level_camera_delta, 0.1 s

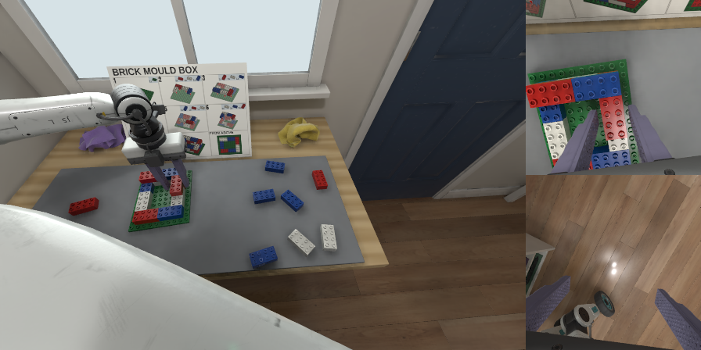R 539 410 -77, 0 100 0, 39 0 -92, 128. L -256 479 356, 0 100 0, 98 0 17, 45. Base. Head 22 51. Camera 531, 0 78 63, 100 0 0

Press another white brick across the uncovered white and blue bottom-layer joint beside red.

R500500500 L503478498 B500500500 E499500
